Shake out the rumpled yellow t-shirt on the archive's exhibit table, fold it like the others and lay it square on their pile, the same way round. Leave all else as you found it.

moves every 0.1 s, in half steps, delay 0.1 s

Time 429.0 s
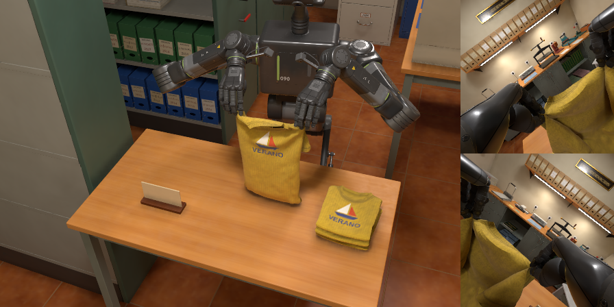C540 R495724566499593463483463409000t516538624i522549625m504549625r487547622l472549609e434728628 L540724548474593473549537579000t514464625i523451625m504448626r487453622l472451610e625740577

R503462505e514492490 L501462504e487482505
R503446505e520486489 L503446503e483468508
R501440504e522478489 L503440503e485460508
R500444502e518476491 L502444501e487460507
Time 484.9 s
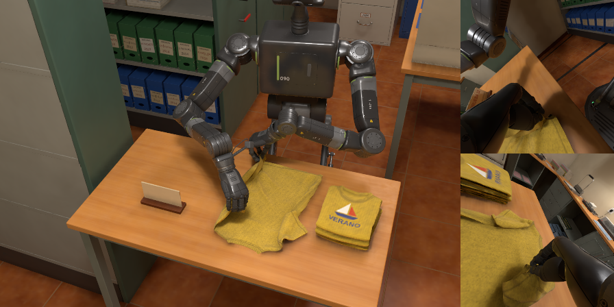C540 R494801538500600500544500410000t516541625i522553627m504548625r487547622l472549610e448769627 L513805608497600502592504460000t512458624i522450626m502448626r487453622l473451609e608782593

R524506482499520502500 L523502494509500520500
R522508482499518504500 L523504492509500520500
R522510482497516505500 L521508493509500518500
R521516485497516505500 L521512493506500517500
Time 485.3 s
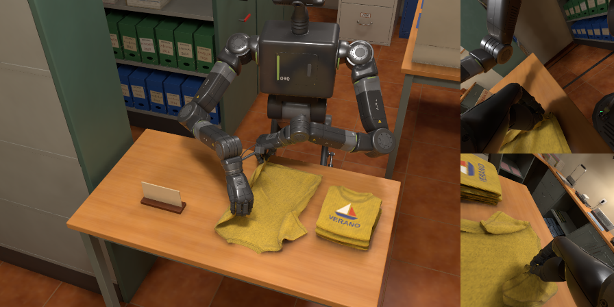C540 R498803533498600500531500405000t516541625i522553627m504548625r487547622l472549610e454770623 L518806607482598508590520461000t512458624i522450626m502448626r487453622l473451609e620786598

R521520487497516505500 L519514493506500515500
R518522488499516506500 L519518495506500515500
R518520488498514507500 L516518496507500513500
R514516490497510505500 L514514497505498511500
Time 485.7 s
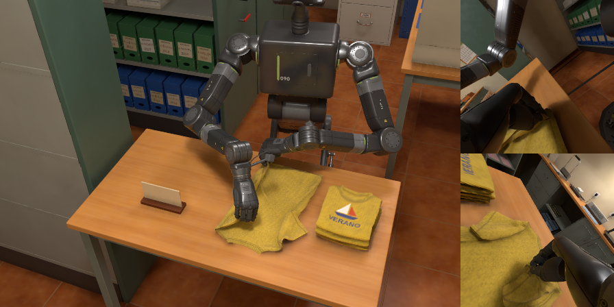C540 R502807530494600499521500402000t516541625i522553627m504548625r487547622l472549610e459772621 L521810605472595512588530462000t512458624i522450625m502448626r487453622l473451609e627789603

R509512496499508502500 L510508498504500507500
R503504497 L506506501501500504500
R502500500
hold
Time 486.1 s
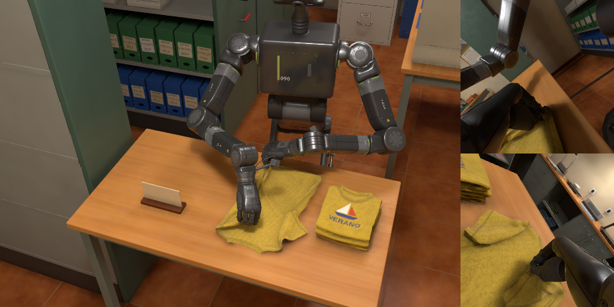C540 R503809529493600499517500401000t516541625i522553627m504548625r487547622l472549610e461772620 L522811605469594514586534463000t512458624i522450625m502448626r487453622l473451609e630790605

hold
hold
hold
R499496502 L499500502
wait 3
R504498499
R508498498500502500500
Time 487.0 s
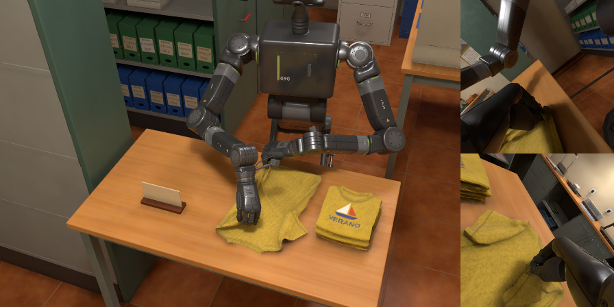C540 R503809529493600499517500401000t516541625i522553627m504548625r487547622l472549610e460772620 L521811605469594514586534463000t512458624i522450625m502448626r487453622l473451609e629790605

R513498495
R517498492
R520498489500502500500
R522498490500504500500
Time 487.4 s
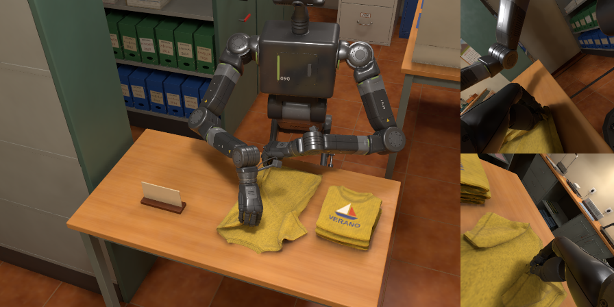C540 R505809528493600499516500401000t516541625i522553627m504548625r487547622l472549610e463772618 L522811605469594514586534463000t512458624i522450625m502448626r487453622l473451609e629790605

R520500491
R518498491
R515498492498502500500
R511498495
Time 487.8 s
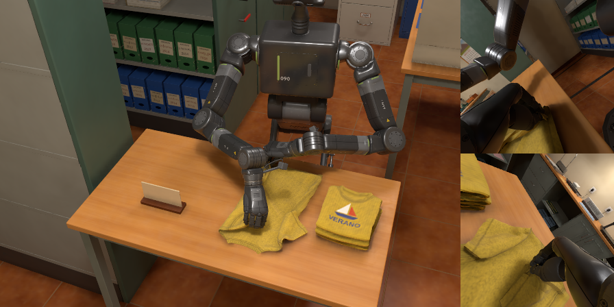C540 R509809526493600499514500401000t516541625i522553627m504548625r487547622l472549610e467772616 L522811605469594514586534463000t512458624i522450625m502448626r487453622l473451609e629790605

hold
hold
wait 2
R504498501
R509498502
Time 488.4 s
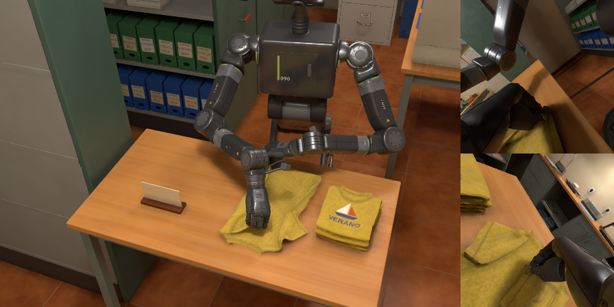C540 R510809525493600499514500401000t516541625i522553627m504548625r487547622l472549610e468772616 L522811605469594514586534463000t512458624i522450625m502448626r487453622l473451609e629790605

R513498503
R513498503
R513498503
R513498503
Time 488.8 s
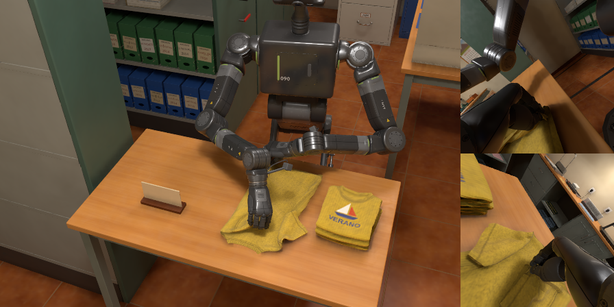C540 R512809525493600499514500401000t516541625i522553627m504548625r487547622l472549610e469772615 L522811605469594514586534463000t512458624i522450625m502448626r487453622l473451609e629790605

hold
hold
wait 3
Rt506546471i496471485 L502496500t509458474i496526486
R500498500t504534482i497480491m501496496r500505500l499504500 L504496499t507469483i498517491m503509494r500495500l499495501
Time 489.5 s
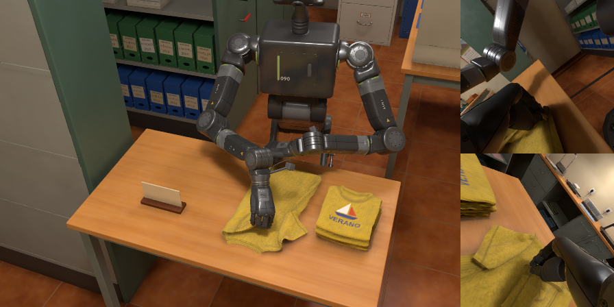C540 R514810525493600499514500401000t516541625i522553627m504548625r487547622l472549610e470772615 L522811605469594514586534463000t512458624i522450625m502448626r487453622l473451609e629790605

Rt500507495i499499498m501509500r500513500l498513501 L506496499t504494496i499496500m501495498r500485501l498489501
R501496498t499488499i499513500m500516501r500517500l499521501 L506496501t503513500i499490499m501487500r500484501l499483500
R501494496t499483499i499513498m500518501r500512500l501515500 L508494498t503516501i500482501m500487499r501490499
R501492496t500481500i499513498m500514500r500509500 L510494498t503519502i500484499m501488500r501492499
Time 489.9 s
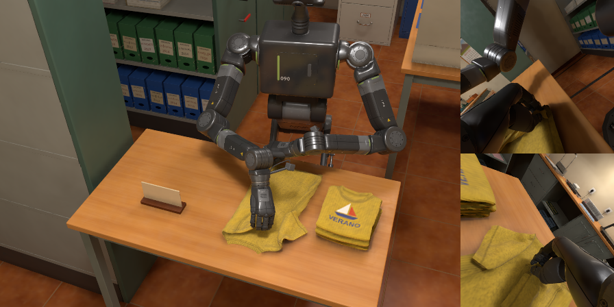C540 R514810525493600499514500401000t515541623i521557626m504556625r487558622l471561611e470772615 L522811605469594514586534463000t513459623i521445626m503442625r487441623l471441610e630790605

R501490496t500491500i500505499m500505500l501502499 L510494498t501509501i500491500m500495500l501495500
R501490498t500499500i501500500 L512492497t500502500i500499499m500499500
R500486498t500502501e498486492 L512490497t499498500i500502500m500502500
R500482500m500499500 L514486497
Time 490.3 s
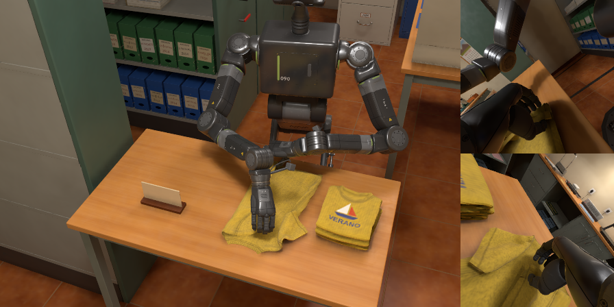C540 R514808524493600499514500401028t515525624i521568625m504568625r487567622l472569610e471771614 L524810604469594514586534463029t516475624i521431625m504432626r488433622l472432609e632789605

R498474500 L514480497t500499500m500501500
R500468502 L515474494
R499460502 L515464494
R499460504 L514460497
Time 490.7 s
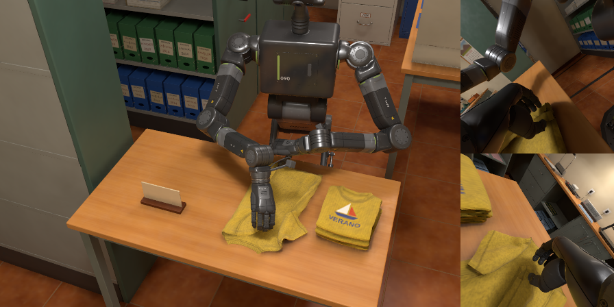C540 R514803523493600499514500401025t515527625i522567625m504567625r487567622l472570610e470768612 L528806603469594514586534463025t515474624i521433625m504433625r488433622l472431609e635786604

R499472504 L508470500
hold
hold
hold
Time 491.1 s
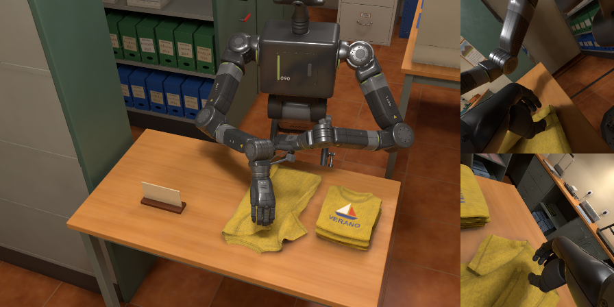C540 R514799524493600499514500401025t515527625i522567625m504567625r487567622l472570610e469767612 L529801602469594514586534463025t515473624i521433625m504433625r488433622l472431609e635785603

R510492500502496500500t500497500i499503500m500503500r500503500l500503500 L511490495499500496500t500503500i500497500m500497500r500496500l500496500
R524486498501492498500 L526482490496500493500
R542480494501486496500 L547476482495500489500l500497500
R551480492501480494500 L563476479494500483500
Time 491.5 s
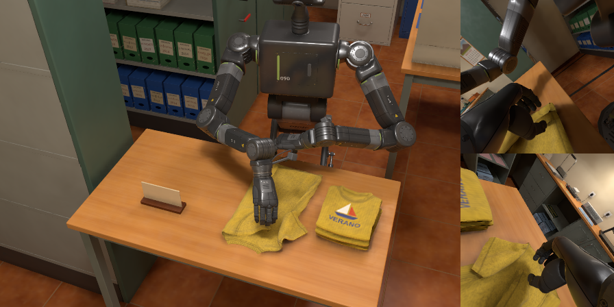C540 R518797523495600499518500402031t515524625i521569625m504570625r487570622l472572610e472765610 L534799600473595512588530462031t515476624i521430625m504431625r488429622l472427609e638782601

R561480489501476494500 L573478472491500480500
R563486487502474493500 L579482469490500478500
R563494489501476494500 L581492468491500480500
R559500490501478496500 L581502468491500480500
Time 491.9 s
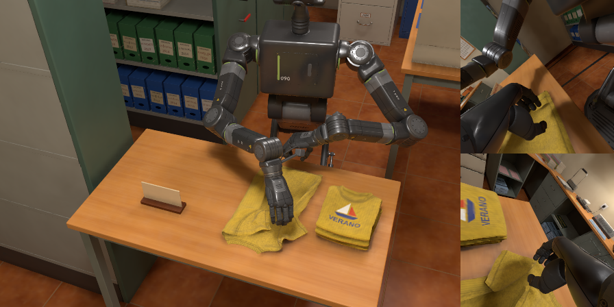C540 R530795520499600500535501406031t515524625i521570625m504570625r487570622l472572610e479762607 L549796594486599506591515461031t515476624i521430625m504430625r488429622l472427609e647774600

R556508495500480498500 L575512471491498480500
R552516496500480498500 L570520473493498481500
R541520500500486498500e525496494 L554522479494498485500
R527514500500490498500e515492494 L537520485
